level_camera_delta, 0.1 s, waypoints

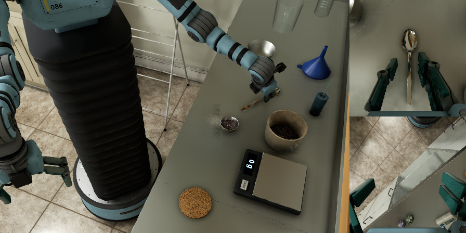R -317 658 331, 0 100 0, 92 0 40, 120. L 324 861 825, 28 86 42, 54 21 -81, 42. Camera 915, -1 77 64, 100 1 0

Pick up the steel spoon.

R500500500 L500499500500500500500
